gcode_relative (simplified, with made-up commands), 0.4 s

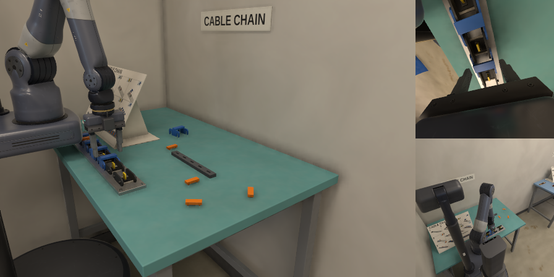R 202 -208 62, 0 0 -100, 100 0 0, 66. Base. Camera -75 -1103 414, 57 75 -33, 80 -60 1

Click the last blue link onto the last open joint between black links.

G91 G1 X65.8 Y14.6 Z19.2 A-0.1 B0.0 C1.0 S65.5
